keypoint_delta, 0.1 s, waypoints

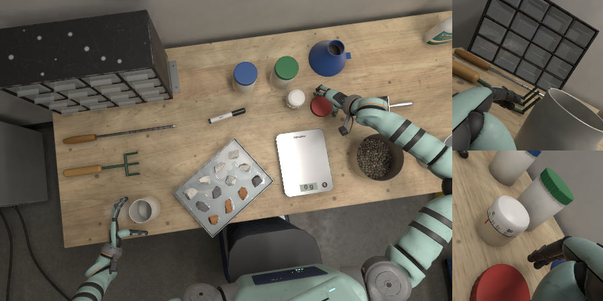R 351 1001 262, 0 100 0, -60 0 80, 81, tips 12 -10 103, 18 89 104, 4 90 105. L -275 987 -110, 82 26 52, 54 0 -84, 81, tips 12 24 95, 17 -103 96, 4 -103 97. Camera 1047, 1 99 10, 100 -1 0

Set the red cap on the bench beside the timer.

R500444482500499500497500498t500499500i500500500m499500500 L470466486500500501500500501t500500500i500499499m500500500
